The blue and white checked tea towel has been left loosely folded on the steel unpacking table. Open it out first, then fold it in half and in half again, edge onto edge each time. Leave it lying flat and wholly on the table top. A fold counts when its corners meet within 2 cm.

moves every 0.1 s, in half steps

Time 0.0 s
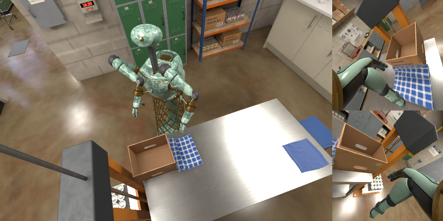C556 R430713399500600500453500412081t513490603i518589604m503590605e401651455 L503711365500600500547500588081t513510603i518411604m503411605e481648420

R498500504 L498500504t500499500i500501500m500501500
L496500501499502498500t500491501i500509501m500509500
R500500503 L490502501493506495500t500489501i500513501m500512500
L484504500491512492500t500486501i500513501m500512500
L480508498488516489500t500488500i500512500m500512500
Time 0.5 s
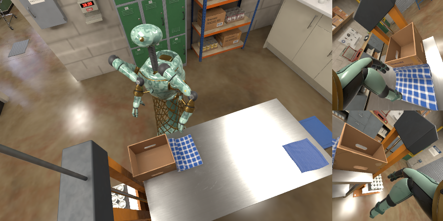C556 R430713399500600500453500412081t513490603i518589604m503590605e401651455 L501712364504600495553502585061t513497605i518425606m504423605e479648421

L475510495485520489500t500488500i500511500m500512500
L471510493483522486500t500489500i500510500m500512500
L470510492480522485500t500494500i500502500m500502500
L471512493481524487500t501484498i500508499m500504499e495500507
L471512493483524486500t500499500i500503500m500501500e506496508
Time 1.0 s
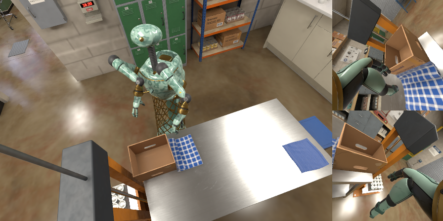C556 R430713399500600500453500412081t513490603i518589604m503590605e401651454 L493715361514596476571507571032t513481604i518438605m504435605e477648423

L471512493482524484500t501489498i500510498m500507499e502496506
L471512493480524485500t499505500i500498500m500502500
L471512493481524487500e495504497
L471512493483524486500e500502497
L470510492482524484500e498502494
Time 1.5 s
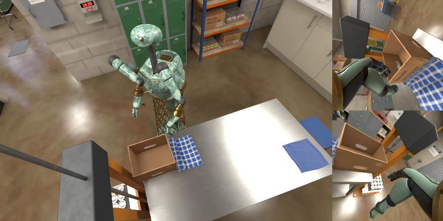C556 R430713399500600500453500412081t513490603i518589604m503590605e401651454 L485718357520588456586506551034t512484604i518437605m504437605e476648424

L471512493482524484500e494504490
L471514493481524487500e494506487
L470516492483522488500e495508481
L468522490484520487500e492510475
L470528489488516489500e491512471
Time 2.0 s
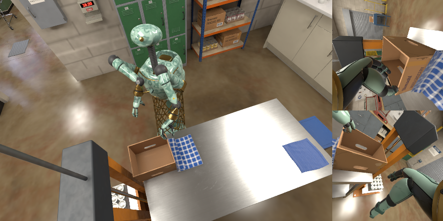C556 R430713399500600500453500412081t513490603i518589604m503590605e401651454 L477723353520576439595501532035t512484604i518437605m504437605e475650421

L473532489492510494500e494514468
L477530491e498514470
L481524493497502500500e501510473
L487516497e503506479
Le501504489
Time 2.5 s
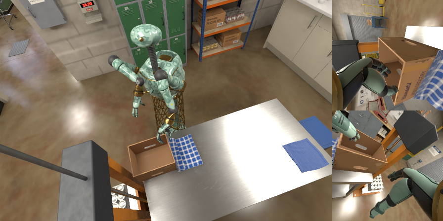C556 R430713399500600500453500412081t513490603i518589604m503590605e401651455 L472730350519574436596500529035t512484604i518437605m504437605e474653414

hold
hold
hold
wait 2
L499500506
hold
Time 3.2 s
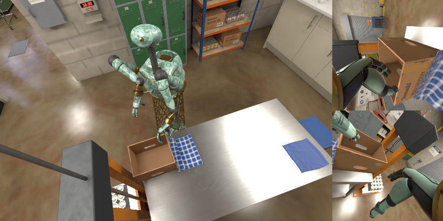C556 R430713399500600500453500412081t513490603i518589604m503590605e401651454 L472730350519574436596500529035t512484604i518437605m504437605e474653414

hold
L500504503
L502534496e505518462
L504562492502500499500e500536438
L505554493e492536450
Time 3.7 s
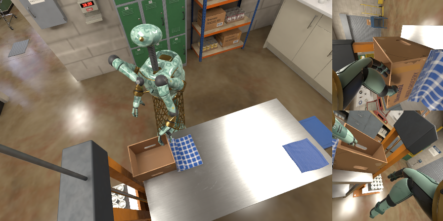C556 R430713399500600500453500412081t513490603i518589604m503590605e401651455 L472738349520574436596499529035t512484604i518437605m504437605e474656407

L503528497
L500510503
hold
hold
L501498504
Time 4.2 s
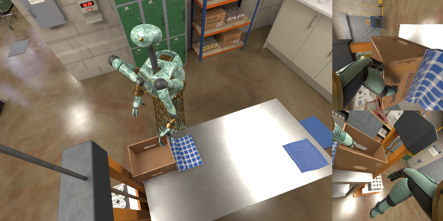C556 R430713399500600500453500412081t513490603i518589604m503590605e401651455 L472741349520574436596499529035t512484604i518437605m504437605e473659404

Lt500496500i500504500m500503500
Li500505500m500504500
Lm500504500
Lt500496500i500505500m500504500
Li500505500m500504500
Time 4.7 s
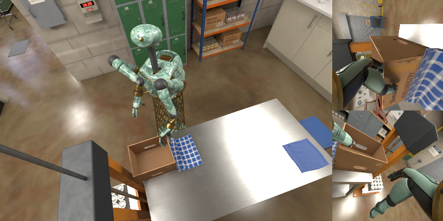C556 R430713399500600500453500412081t513490603i518589604m503590605e401651454 L473741349520574436596499529024t512480604i518443605m504442605e473659404

Li500505500m500504500
Lt500497500i500505500m500504500
Lt500497500i500505500m500504500
Lt500497500i500505500m500504500
Lt500497500i500505500m500504500
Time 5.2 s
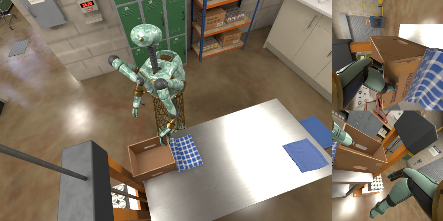C556 R430713399500600500453500412081t513490603i518589604m503590605e401651455 L473741349520574436596499529014t513476604i518451605m504449605e473659404

Lt500496500i500505500m500504500
Lt500501500i500505500m500504500
Li500506500m500504500
Lm500505500
Lm500505500
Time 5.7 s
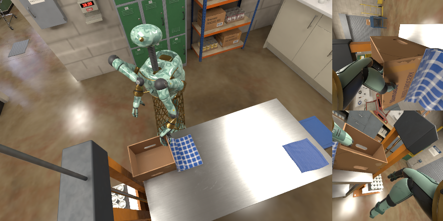C556 R430713399500600500453500412081t513490603i518589604m503590605e401651455 L473741349520574436596499529008t513476604i518458605m504455605e473659404

Lt500499500m500499500
Lt501491498i499505498m500501499
Lt500496500i500499500m500502500
Lt500499500i500501500m499500500
Lt501490498i499508497m500502499
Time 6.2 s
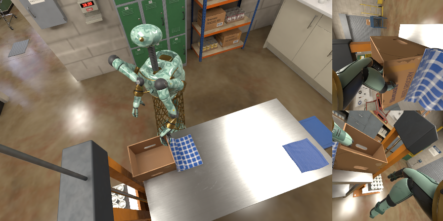C556 R430713399500600500453500412081t513490603i518589604m503590605e401651455 L473741349520574436596499529004t513474604i518458605m503457605e473659404

Lt502480493i498515493m500505497
Lt503476490i498518491m501507496
hold
Lt502475489i497519490m501506497
hold
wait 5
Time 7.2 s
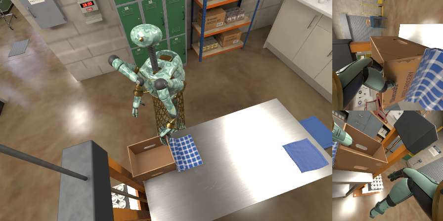C556 R430713399500600500453500412081t513490603i518589604m503590605e401651455 L473741349520574436596499529000t513472604i518460605m505459603e473659404

L501500486
L504500468500498500500
L510500450498494501500
L514498436498494501500
L520498424500494500500
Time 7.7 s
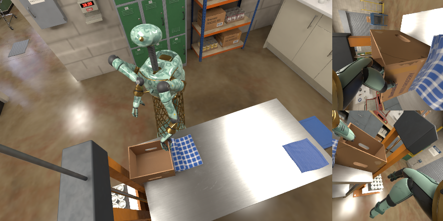C556 R430713399500600500453500412081t513490603i518589604m503590605e401651454 L474741338521575437595500532000t512472604i518461604m505459604e477661399

L523498415500492500500t504474489i497517491
L525498414498492501500
L528498414497492500500
L529500413499492498500t506473488i497515492m499507497
L530500415500492500500
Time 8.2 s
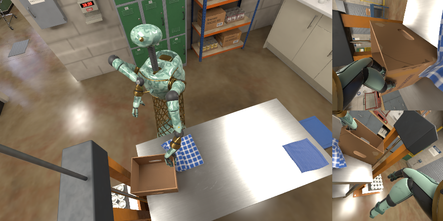C556 R430713399500600500453500412081t513490603i518589604m503590605e401651455 L482741313525575439593500538000t511473604i518462604m505458604e490670387

L530498423497490500500
L527498433497490500500
L520498449
L513498466499496498500
L507498481
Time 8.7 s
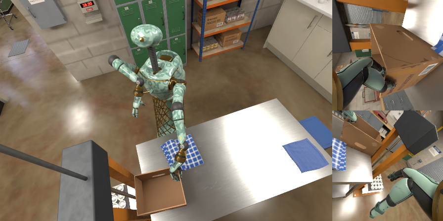C556 R430713399500600500453500412081t513490603i518589604m503590605e401651455 L489741295529575440590500544000t512473604i518462604m503458605e493685380

L504498492
L503498500498498501500
hold
hold
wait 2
Lt505479493i498511495m501506497
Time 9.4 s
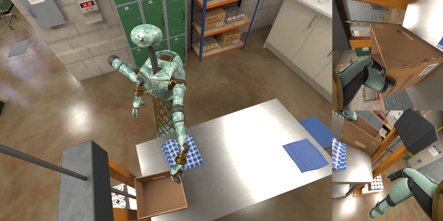C556 R430713399500600500453500412081t513490603i518589604m503590605e401651455 L489740293529575440590501545000t512473604i518462604m503458605e494689379

Lt502493498i499504498m500502499
Lt500501500i500499500m500499500
L499500508t500502500i500498501m500497500
Lt500502499i500496501m500496500
Lt500503499i501494502m500495500
Lt501510499i501480500m500488500
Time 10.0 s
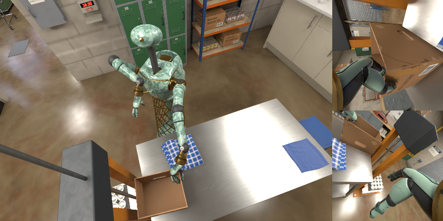C556 R430713399500600500453500412081t513490603i518589604m503590605e401651455 L489741293529575440589501545009t511478604i518459605m503453605e494689379

Lt501512500i500476500m500485501
Lt501506500i500482499m500487500
Lt501500501i499492500
Lm500497500
Lt500498500
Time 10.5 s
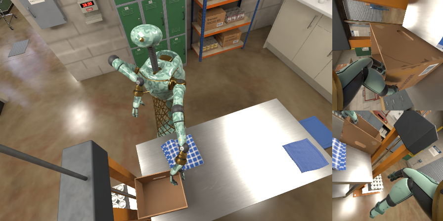C556 R430713399500600500453500412081t513490603i518589604m503590605e401651455 L489741293529575440589501545033t513483604i517438605m503438605e494689379

hold
Lt500499500
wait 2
Le512506498
hold
L501492510e514500498
L497478513
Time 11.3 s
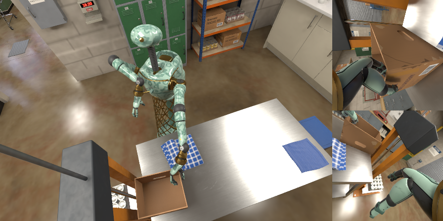C556 R430713399500600500453500412081t513490603i518589604m503590605e401651455 L489740293529575440589501545032t513483605i517438605m503438605e496687379

L497460515
L495448522500496500500
L493444529501492502500
L489456540504484507500
L485472551505476512500
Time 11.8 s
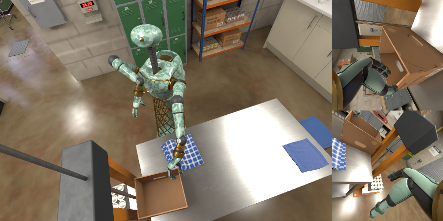C556 R430713399500600500453500412081t513490603i518589604m503590605e400651455 L487727299532577444585503553032t513483605i517438605m503438605e494674385

L483486558506472516500
L486496561507470518500
L486502561507468518500
L483508561508468516500
L483514558508468516500
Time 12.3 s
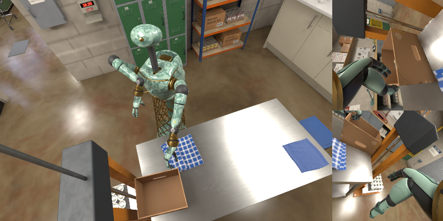C556 R430713399500600500453500412081t513490603i518589604m503590605e401651455 L483726313533585458567511574032t513483605i517438605m503438605e502662392

L484520550507468518500
L483526543507468518500
L484528540507468518500
L485530538507468518500
L487530537507468518500
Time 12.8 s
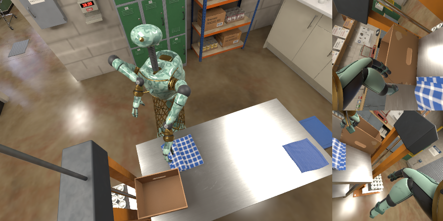C556 R430713399500600500453500412081t513490603i518589604m503590605e400651455 L478734326528593474536515592032t513483605i517438605m503438605e505662392

L488530536508468519500
L490530537508470519500
L488530539508470516500
L487530537508468516500
L485534536507468518500
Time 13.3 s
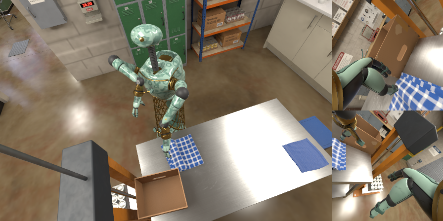C556 R430713399500600500453500412081t513490603i518589604m503590605e401651455 L475743335517598489504511599032t513483605i517438605m503438605e502665390

L488542533507470518500e476520486
L492562528506470516500e474534478
L495576519506472516500
L497574513506476513500
L501564510505482512500
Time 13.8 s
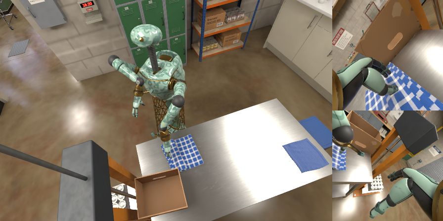C556 R430713399500600500453500412081t513490603i518589604m503590605e401651455 L473761341504600497477504597032t513483605i517438605m503438605e496674384

L501550510502486509500
L499534508501490504500
L499514506
hold
hold
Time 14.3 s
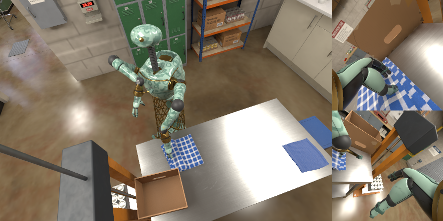C556 R430713399500600500453500412081t513490603i518589604m503590605e401651455 L473768341501600498471502596032t513483605i517438605m503438605e494680382

L500500503
L500506503501500502500
L504524502
L510540499
L507532499498500501500
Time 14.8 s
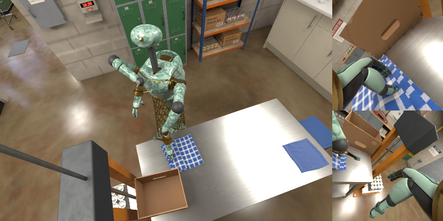C556 R430713399500600500453500412081t513490603i518589604m503590605e401651455 L474773341501600499471501596032t513483605i517438605m503438605e494684381

L503518500
L503510503
L503512503i501499500
hold
hold
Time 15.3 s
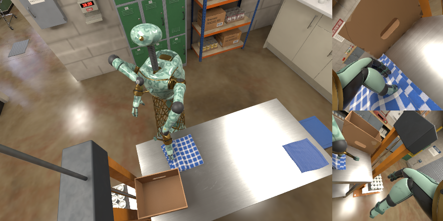C556 R430713400500600500453500412081t513490603i518589604m503590605e401651454 L474774341500600498471502596032t513483604i518438605m503438605e494686380

Lm500500501
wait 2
Lt500495500i500505500m500504501
hold
Li500505500m500505500
Lt500495500i500505500m500505500
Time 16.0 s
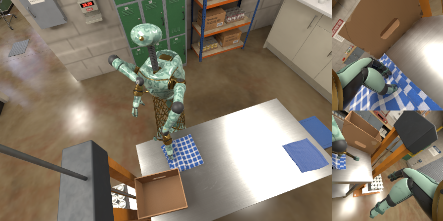C556 R430713400500600500453500412081t513490603i518589604m503590605e401651454 L474774341500600498471502596026t512481604i518443605m503442605e494686380

Li500505500m500505500
Lt500495500i500505500m500505500
Lt501500500i500506500m500505500
Li500506500m500505500
Li500507500m500505500
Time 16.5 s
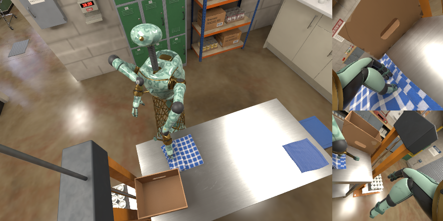C556 R430713400500600500453500412081t513490603i518589604m503590605e401651454 L474774340500600498471502596021t512481605i518448606m504447605e494686380

Lt500499500i500503499m500505500
Lm500506500
Lt500497500i500503499m500502500
Lt501489498i500509498m500503499
Lt502481495i499514495m500505497
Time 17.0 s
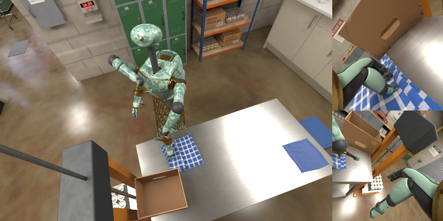C556 R430713399500600500453500412081t513490603i518589604m503590605e401651454 L474774340500600498471502596018t512481605i518452606m504451605e494686380

Lt502476493i499516494m500507497
hold
hold
Lt501485495i499508496m500503499
Li499509496
L503502500t501484494i499510496m500503499
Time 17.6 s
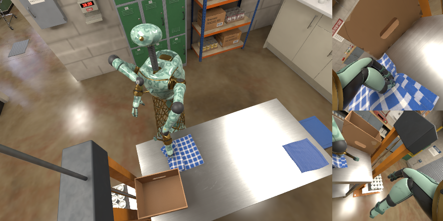C556 R430713400500600500453500412081t513490603i518589604m503590605e401651454 L474774341500600499471501596000t513471603i517460603m503457603e494686380

L504490502m500503499
L503474503t501484494i498511496m500504499
L501456507t501483494
L501434510500502500500m501505498
L499424511t501480493i496511494m501506498
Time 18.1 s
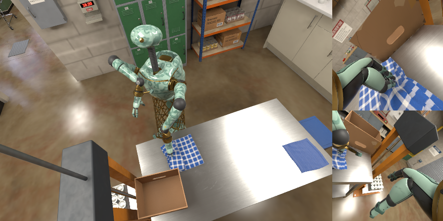C556 R430713399500600500453500412081t513490603i518589604m503590605e401651455 L474763341500600499472501596000t514472604i520462604m504458604e497678383

L499438508
L499462506m500506498
L500484503i497513494m500506498
Lt502480493
hold
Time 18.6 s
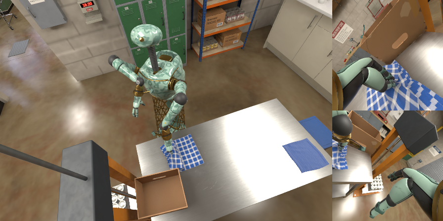C556 R430713399500600500453500412081t513490603i518589604m503590605e401651455 L474756341500600499472501596000t513472604i518461604m503459605e499671386

L500498503t502479492i498513493m501506497
L499498506499500498500t502479492
Li498514493
hold
hold
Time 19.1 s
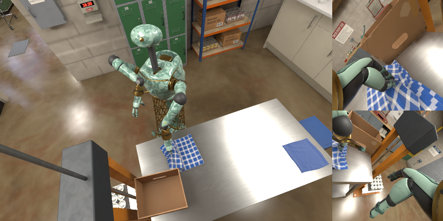C556 R430713399500600500453500412081t513490603i518589604m503590605e401651455 L474756341500600499472501596000t513471604i518461605m504459605e499671386

hold
hold
hold
hold
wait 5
R498498504 L500496503
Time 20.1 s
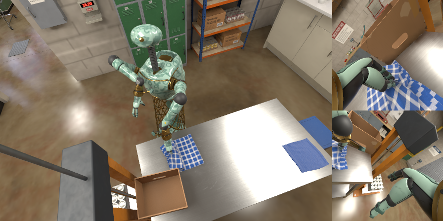C556 R430713399500600500453500412081t513490603i518589604m503590605e401651455 L474756341500600499472501596000t513471604i518461605m504459605e499671386

R498488504e499488496 L500486503e502494496
R498470504e501472494 L498470504e501476494
R501458504e499462496 L499456506e499462498
R501450504e497462497 L501450504e498458501
R498452504e497462497 L501452504e500460500
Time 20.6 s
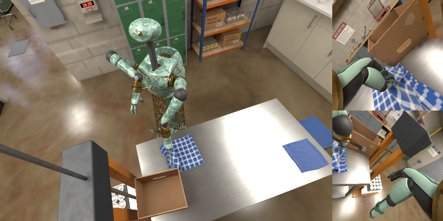C556 R430703399500600500453500412081t513490603i518589604m503590605e400643455 L474745341500600499472501596000t513471604i518461605m504459605e500662386

R498458504e499462496 L498458504e497464497
R500470503e501464492 L500470503e495470494
R500486503e501476489 L500486503e494484492
hold
hold
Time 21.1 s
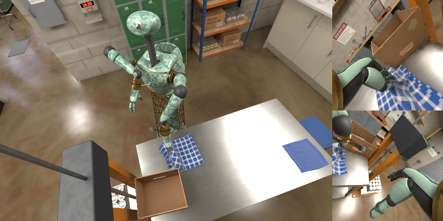C556 R430698399500600500453500412081t513490603i518589604m503590605e401635455 L474740341500600499472501596000t513471604i518461605m504459605e499655385

hold
hold
hold
hold
hold
hold
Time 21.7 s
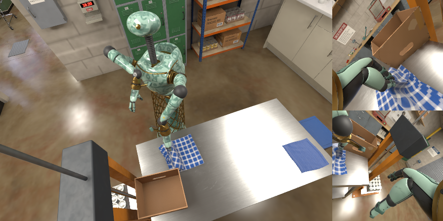C556 R430697399500600500453500412081t513490603i518589604m503590605e401635455 L474740341500600499472501596000t513471604i518461604m504459605e499655386

hold
hold
hold
hold
hold
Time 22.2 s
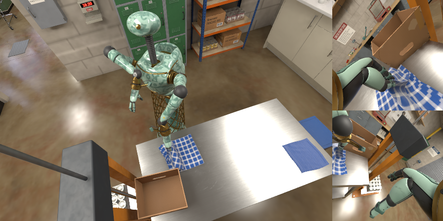C556 R430698399500600500453500412081t513490603i518589604m503590605e401635455 L474740341500600499472501596000t513471604i518461605m504459605e499655386

hold
hold
hold
hold
hold
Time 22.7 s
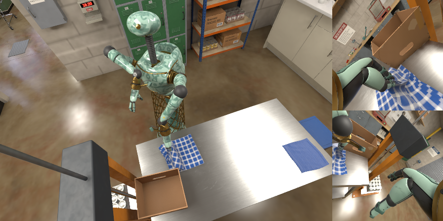C556 R430697399500600500453500412081t513490603i518589604m503590605e401635455 L474740341500600499472501596000t513471604i518461605m504459605e499655385

hold
hold
hold
hold
hold
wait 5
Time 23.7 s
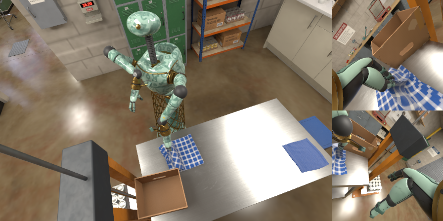C556 R430698399500600500453500412081t513490603i518589604m503590605e401635455 L474740341500600499472501596000t513471604i518461605m504459605e499655386

hold
hold
hold
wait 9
Lm500507496
hold
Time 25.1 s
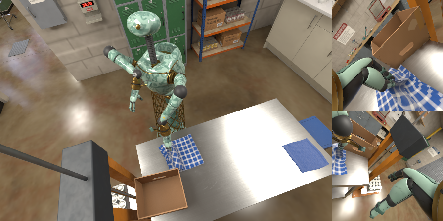C556 R430697399500600500453500412081t513490603i518589604m503590605e401635455 L474740341500600499472501596000t512471604i518461605m503459605e499655386

hold
hold
hold
hold
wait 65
R498502504t500501500i500499500m500499500 L501496504
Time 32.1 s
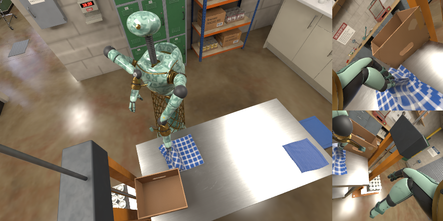C556 R430698399500600500453500412081t513490603i518589604m503590605e401635455 L474740341500600499472501596000t513471604i518461605m503459605e499655386

R494504499497500497500t500509501i500491501m500491500 L499482506498502507500
R491506495496500493500t500511501i500487501m500488500 L501464507495504512500
R487508490494500490500t500513501i500487501m500488500 L502446509493508516500
R481510487491502486500t500505500i500495500m500495500 L503434510492510522500
R477512482490502485500t500505500i500497500m500495500 L505420512489512527500
